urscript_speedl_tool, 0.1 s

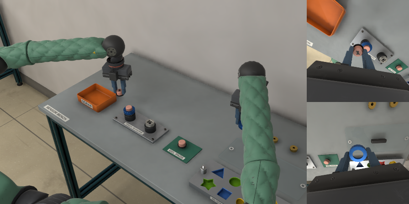R 278 891 1025, 0 100 0, 84 0 -55, 48. L -195 903 1284, 0 100 0, 95 0 -32, 26. Camera 1042, -4 60 80, 100 6 0

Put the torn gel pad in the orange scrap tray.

speedl(in_tool([0.000, 0.000, 0.000, 0.00, 0.00, 0.00]), a=5) # right
rq_move(174) # right
speedl(in_tool([0.092, -0.206, 0.001, 0.00, 0.00, 0.00]), a=5) # left
rq_move(200) # left
